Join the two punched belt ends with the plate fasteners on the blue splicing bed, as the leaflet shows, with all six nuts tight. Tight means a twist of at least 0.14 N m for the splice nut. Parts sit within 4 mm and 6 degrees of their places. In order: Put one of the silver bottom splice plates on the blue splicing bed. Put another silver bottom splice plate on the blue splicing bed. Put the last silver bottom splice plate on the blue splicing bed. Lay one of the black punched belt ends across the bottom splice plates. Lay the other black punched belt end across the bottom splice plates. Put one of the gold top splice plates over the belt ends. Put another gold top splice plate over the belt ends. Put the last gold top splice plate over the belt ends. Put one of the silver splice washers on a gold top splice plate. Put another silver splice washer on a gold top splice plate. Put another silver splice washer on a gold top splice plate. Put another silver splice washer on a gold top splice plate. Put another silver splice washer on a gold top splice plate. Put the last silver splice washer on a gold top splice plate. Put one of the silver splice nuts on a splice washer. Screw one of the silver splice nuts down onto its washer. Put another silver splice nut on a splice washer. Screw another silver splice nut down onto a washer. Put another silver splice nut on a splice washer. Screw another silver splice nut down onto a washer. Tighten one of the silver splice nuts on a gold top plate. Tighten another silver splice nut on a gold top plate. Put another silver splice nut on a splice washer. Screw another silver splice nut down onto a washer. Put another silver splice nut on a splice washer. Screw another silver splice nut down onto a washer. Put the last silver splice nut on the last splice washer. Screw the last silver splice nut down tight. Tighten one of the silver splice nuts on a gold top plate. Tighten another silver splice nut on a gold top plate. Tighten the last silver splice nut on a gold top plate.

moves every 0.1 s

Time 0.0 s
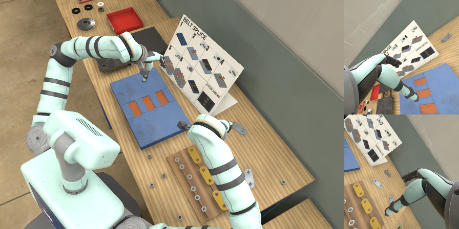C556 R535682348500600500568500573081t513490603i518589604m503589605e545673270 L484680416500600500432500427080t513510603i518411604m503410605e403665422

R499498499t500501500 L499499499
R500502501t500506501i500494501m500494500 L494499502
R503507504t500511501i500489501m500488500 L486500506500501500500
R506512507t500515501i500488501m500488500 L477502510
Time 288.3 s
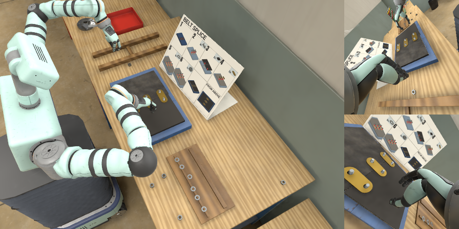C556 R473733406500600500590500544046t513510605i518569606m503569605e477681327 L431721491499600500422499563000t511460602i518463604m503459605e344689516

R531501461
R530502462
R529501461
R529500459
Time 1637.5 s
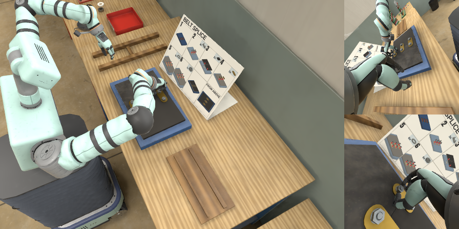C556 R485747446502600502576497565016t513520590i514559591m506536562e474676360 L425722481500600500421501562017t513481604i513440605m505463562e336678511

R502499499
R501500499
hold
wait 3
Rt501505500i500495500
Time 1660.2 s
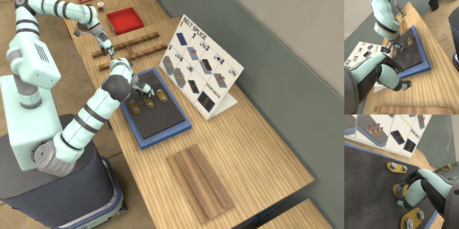C556 R470747438502600499593498464006t512527590i515552592m506538552e454665384 L425722481500600500421501562017t513481604i513440605m505463562e336678511

R499499499500505500500
Rt507516491
hold
hold
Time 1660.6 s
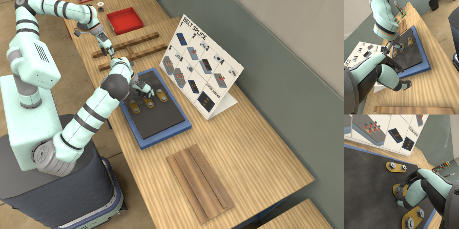C556 R470747438502600499592498460006t512527590i515552592m506538552e453665385 L425722481500600500421501562017t513481604i513440605m505463562e336678511

R499499499500502500500
R499499499500504500500
R499499499500505500500
R499499499500505499500
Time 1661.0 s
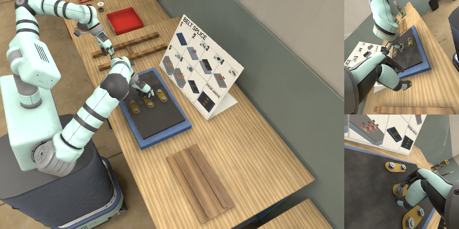C556 R470747438502600498590498457006t512527590i515552592m506538552e453665385 L425722481500600500421501562017t513481604i513440605m505463562e336678511

R499499499500504499500
R499499499500504500500
R499499499500505500500
R499499499500505500500
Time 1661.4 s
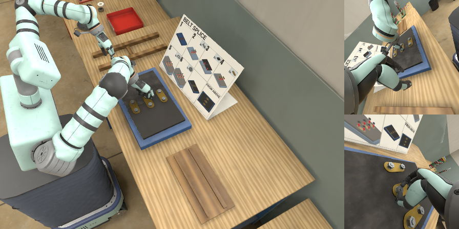C556 R470747438502600498588497453006t512527590i515552592m506538552e452665387 L425722481500600500421501562017t513481604i513440605m505463562e336678511

hold
hold
R499499499501503500500
R499499499501505500500
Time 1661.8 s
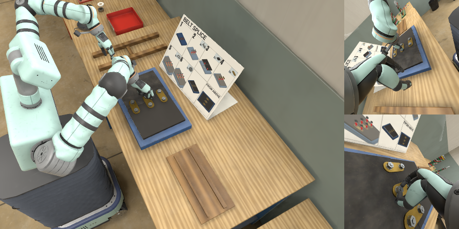C556 R470747439502600498587498450006t512527590i515552592m506538552e451665387 L425722481500600500421501562017t513481604i513440605m505463562e336678511

R499499499500505500500
R500499499500505500500
R500499498500505500500e494501506
R499499498500505500500t509517491e493500507
